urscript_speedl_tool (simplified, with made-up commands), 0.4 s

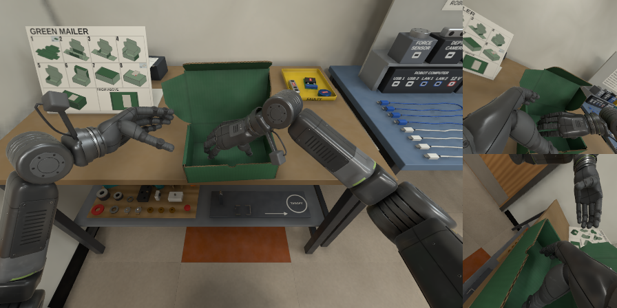R -6 433 409, -5 94 34, -100 -3 -7, 96, tips 15 -12 123, 21 104 125, 4 106 125, -12 107 122, -28 104 102. L -142 300 361, 91 38 18, 19 2 -98, 96, tips 16 12 123, 21 -106 124, 4 -106 125, -12 -107 122, -28 -103 103. Base. Head 0 37. Camera 1261, 0 73 69, 100 0 0

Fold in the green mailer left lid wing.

right: speedl(in_tool([0.027, -0.002, 0.083, 0.01, 0.00, -0.01]), a=5)
right: rq_move(0)
right: set_thumb([0.000, 0.000, 0.000])
right: set_index([0.000, 0.000, 0.000])
right: set_middle([0.000, 0.000, 0.000])
right: set_ring([0.000, 0.000, 0.000])
right: set_little([0.000, 0.000, 0.000])
left: speedl(in_tool([-0.056, -0.205, -0.115, -0.23, 0.03, 0.06]), a=5)
left: rq_move(0)
left: set_thumb([0.000, 0.000, 0.000])
left: set_index([0.000, 0.000, 0.000])
left: set_middle([0.000, 0.000, 0.000])
left: set_ring([0.000, 0.000, 0.000])
left: set_little([0.000, 0.000, 0.000])
set_base([0.000, 0.000, 0.000])
set_head([0.00, 0.00])
